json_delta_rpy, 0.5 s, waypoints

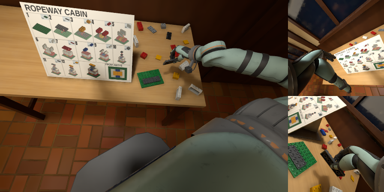R 413 -405 822, 17 0 -99, 99 1 17, 5, tips 13 37 105, 17 55 105, 3 53 105. L 468 3 1178, 0 0 -100, -100 0 0, 81, tips 13 10 103, 18 -89 104, 3 -90 105. Base. Head -30 55. Camera 155 -38 1279, 32 -29 -90, -49 -87 10

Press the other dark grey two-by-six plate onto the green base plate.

{"right": {"position": {"x": 24.9, "y": 70.0, "z": -37.7}, "rotation": {"roll": -4.1, "pitch": -8.9, "yaw": -5.2}, "grip": 0.00, "thumb": {"thumb_x": 0.7, "thumb_y": 14.3, "thumb_z": -5.5}, "index": {"index_x": -0.3, "index_y": -7.1, "index_z": -2.6}, "middle": {"middle_x": 0.3, "middle_y": -7.7, "middle_z": -3.0}}, "left": {"position": {"x": -0.2, "y": -0.1, "z": 0.3}, "rotation": {"roll": 0.0, "pitch": -0.1, "yaw": 0.0}}, "head": {"pan": 0.1, "tilt": -0.1}}
